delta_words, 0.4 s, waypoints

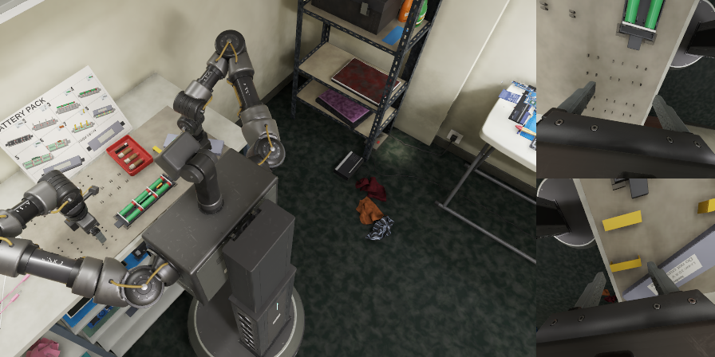R -267 1247 910, 0 100 0, -77 0 64, 74. L -593 1217 587, 0 100 0, 77 0 -63, 100. Base. Camera 2172, 0 84 54, 100 0 0

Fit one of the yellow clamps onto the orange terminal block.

R left 1 down 34 tipaway 0 L right 0 tipaway 0 B500500500
